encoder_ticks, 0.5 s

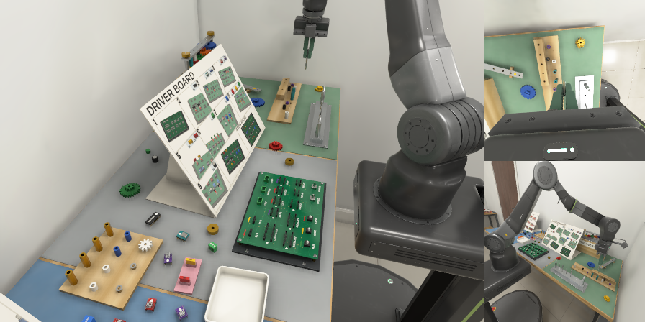R joints 53 46 65 -3 65 37, 364 -536 978, 1 -9 -100, -100 -1 0, 5. Torso joints 460. Camera 305 602 1372, 20 -76 -62, -97 -26 1
2655,2571,2791,2014,2782,2470,5,460

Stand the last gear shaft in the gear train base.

2657,2458,3062,2008,2627,2487,0,460
